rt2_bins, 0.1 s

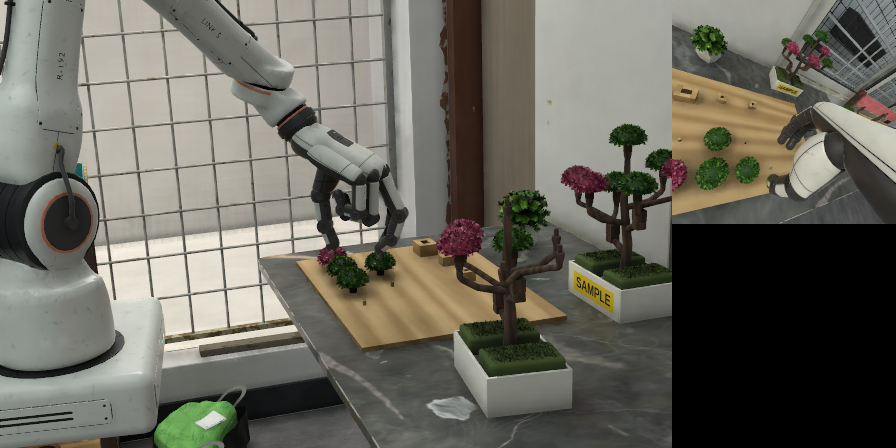R 493 264 110, 0 -1 -100, 91 -41 0, 60, tips 21 26 177, 33 107 178, 9 107 178, -14 57 94, -30 55 85. Base. Camera 289 -1169 544, 11 96 -27, 99 -13 -6

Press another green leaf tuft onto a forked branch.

0 126 137 121 128 128 130 142 128 128 128 128 128 128 128 128 128 128 128 128 128 128 128 128 128 128
